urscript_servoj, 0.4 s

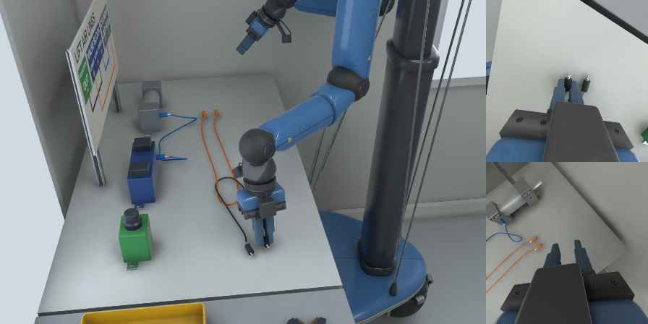R joints -21 -32 139 -24 -77 40, 352 -207 186, 58 -21 -79, -34 -94 0, 30. L joints 48 -5 97 -9 -88 65, 284 494 24, -6 16 -99, 92 39 0, 12. Torso joints 791. Base. Camera 279 1313 810, 5 -82 -58, -100 -4 -3
servoj([-0.3626, -0.5660, 2.4205, -0.4214, -1.3394, 0.6956]) # right
rq_move(175) # right
servoj([0.8385, -0.0816, 1.6877, -0.1550, -1.5288, 1.1290]) # left
rq_move(222) # left
set_torso([0.791])
set_base([0.000, 0.000, 0.0000])

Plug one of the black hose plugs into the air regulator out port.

servoj([-0.3640, -0.5641, 2.4195, -0.4221, -1.3413, 0.6961]) # right
servoj([0.7741, -0.0265, 1.7680, -0.1207, -1.6159, 0.7786]) # left
rq_move(237) # left
